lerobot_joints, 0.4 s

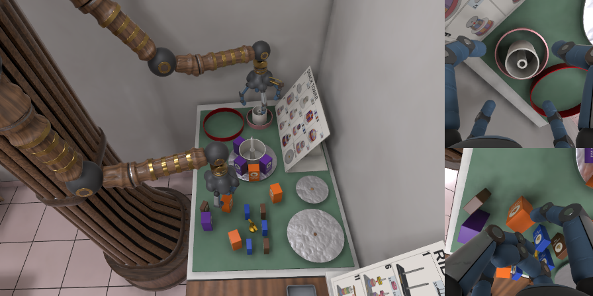R joints 19 -2 -33 92 -1 -90 32, 507 -123 127, 0 0 -100, 95 -30 0, 0, tips 0 20 148, 37 0 179, 0 -24 109, -37 0 179. L joints -1 24 24 63 -9 -85 78, 687 383 148, 0 0 -100, 13 -99 0, 136, tips 0 78 178, 78 0 179, 0 -78 179, -78 0 179. Torso joints 703. Base. Camera 602 -698 1195, -8 60 -79, 100 0 -9
{"right_j1.pos": 19.3, "right_j2.pos": -2.3, "right_j3.pos": -33.4, "right_j4.pos": 92.0, "right_j5.pos": -1.3, "right_j6.pos": -90.1, "right_j7.pos": 31.6, "right_grip.pos": 0, "right_thumb_x.pos": 0.0, "right_thumb_y.pos": 20.1, "right_thumb_z.pos": 147.7, "right_index_x.pos": 37.3, "right_index_y.pos": 0.5, "right_index_z.pos": 178.6, "right_middle_x.pos": 0.0, "right_middle_y.pos": -23.9, "right_middle_z.pos": 108.6, "right_ring_x.pos": -37.2, "right_ring_y.pos": -0.5, "right_ring_z.pos": 179.2, "left_j1.pos": -1.5, "left_j2.pos": 24.0, "left_j3.pos": 23.8, "left_j4.pos": 63.1, "left_j5.pos": -9.3, "left_j6.pos": -85.2, "left_j7.pos": 78.1, "left_grip.pos": 70, "left_thumb_x.pos": 0.0, "left_thumb_y.pos": 77.9, "left_thumb_z.pos": 178.3, "left_index_x.pos": 77.6, "left_index_y.pos": -0.3, "left_index_z.pos": 179.1, "left_middle_x.pos": 0.3, "left_middle_y.pos": -77.9, "left_middle_z.pos": 179.0, "left_ring_x.pos": -78.3, "left_ring_y.pos": -0.2, "left_ring_z.pos": 178.8, "t1.pos": 702.8, "forward.pos": 0.0, "left.pos": 0.0, "turn_left.pos": 0.0}

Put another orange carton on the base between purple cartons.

{"right_j1.pos": 18.9, "right_j2.pos": -1.6, "right_j3.pos": -33.4, "right_j4.pos": 87.8, "right_j5.pos": -0.9, "right_j6.pos": -86.4, "right_j7.pos": 31.7, "right_grip.pos": 0, "right_thumb_x.pos": 0.0, "right_thumb_y.pos": 28.0, "right_thumb_z.pos": 138.6, "right_index_x.pos": 37.3, "right_index_y.pos": 0.5, "right_index_z.pos": 178.6, "right_middle_x.pos": 0.0, "right_middle_y.pos": -25.7, "right_middle_z.pos": 113.3, "right_ring_x.pos": -37.1, "right_ring_y.pos": -0.5, "right_ring_z.pos": 179.3, "left_j1.pos": -1.5, "left_j2.pos": 24.0, "left_j3.pos": 23.8, "left_j4.pos": 63.1, "left_j5.pos": -9.3, "left_j6.pos": -85.2, "left_j7.pos": 78.1, "left_grip.pos": 70, "left_thumb_x.pos": 0.0, "left_thumb_y.pos": 77.9, "left_thumb_z.pos": 178.3, "left_index_x.pos": 78.0, "left_index_y.pos": -0.3, "left_index_z.pos": 179.1, "left_middle_x.pos": 0.3, "left_middle_y.pos": -78.2, "left_middle_z.pos": 179.0, "left_ring_x.pos": -78.1, "left_ring_y.pos": -0.2, "left_ring_z.pos": 178.8, "t1.pos": 702.8, "forward.pos": 0.1, "left.pos": 0.1, "turn_left.pos": 0.0}
